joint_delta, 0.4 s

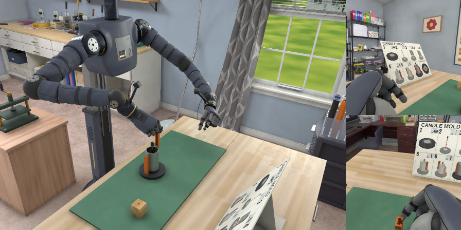R joints 16 75 -26 110 79 -39 44, 514 -312 205, 4 58 -81, 99 -14 -4, 5, tips 13 32 124, 16 60 125, 6 45 63, -10 42 57, -22 41 52. L joints 55 18 -77 57 -19 27 116, 623 -69 129, -9 -80 -59, -77 43 -46, 14, tips 15 -26 124, 15 -67 126, 6 -44 74, -10 -40 66, -21 -39 60. Torso joints 871. Base. Camera 1048 -1184 814, -41 78 -47, 88 48 3

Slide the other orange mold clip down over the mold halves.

R505502500512472490525495t501507498i501493498m500500500r500500500l501500501 L500500500499500500500501t500500500i500500500m500500500r500500500l501500499 B500500500
